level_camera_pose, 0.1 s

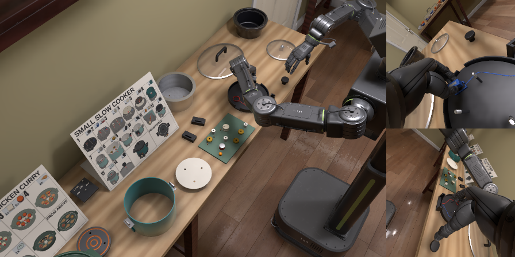R 461 1198 1239, 0 100 0, -83 0 -56, 81, tips 13 -10 103, 18 89 104, 3 90 105, -11 90 102, -24 88 86. L 263 1346 1300, 0 100 0, -59 0 -81, 9, tips 13 -27 104, 21 -47 106, 5 -49 105, -9 -36 47, -18 -35 43. Base. Camera 1399, 0 80 60, 100 0 0
R615800560500600500417500444081t500500500i500500500m500500500r500500500l500500500 L566836575500600500441500419009t500500500i500500500m500500500r500500500l500500500 B500500500

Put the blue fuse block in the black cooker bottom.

L566837575500600500443500418000t503482493i497511495m500506497
